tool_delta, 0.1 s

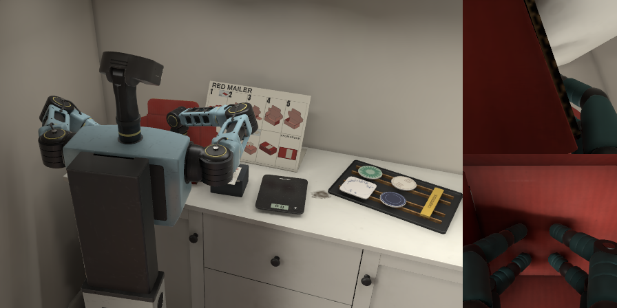R -179 1040 1630, 1 100 1, -99 1 13, 22, tips 18 -21 130, 19 18 129, -19 17 130, -19 -18 130. L -327 991 1657, -6 47 88, -94 -33 12, 6, tips 18 9 131, 19 -14 128, -19 0 130, -19 8 131. Base. Camera 1056, 1 51 86, 100 -1 0

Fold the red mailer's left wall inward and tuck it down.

R501500514499500500506t500498501i500504502m500504501r500497501 L512494508500504503494t500490496i500503499m500511494r500483492
